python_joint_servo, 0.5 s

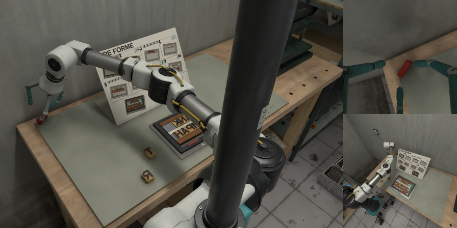R joints 90 11 -80 41 -96 64 -7, 838 34 80, 40 28 -87, -71 -50 -49, 71, tips 0 -42 199, 36 21 199, -36 21 199. Torso joints 320. Base. Camera -118 246 854, 53 -52 -67, -66 -75 5
arm.servo_j([1.579, 0.196, -1.397, 0.710, -1.677, 1.125, -0.117])
arm.gripper.move(0.071)
arm.move_thumb(0.000, -0.042, 0.199)
arm.move_index(0.036, 0.021, 0.199)
arm.move_middle(-0.036, 0.021, 0.199)
torso.move(0.320)
base.move(0.000, 0.000, 0.000)

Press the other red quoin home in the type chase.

arm.servo_j([1.538, 0.143, -1.391, 0.610, -1.675, 1.068, -0.174])
arm.gripper.move(0.069)
arm.move_thumb(0.000, -0.041, 0.199)
arm.move_index(0.035, 0.020, 0.199)
arm.move_middle(-0.035, 0.021, 0.199)
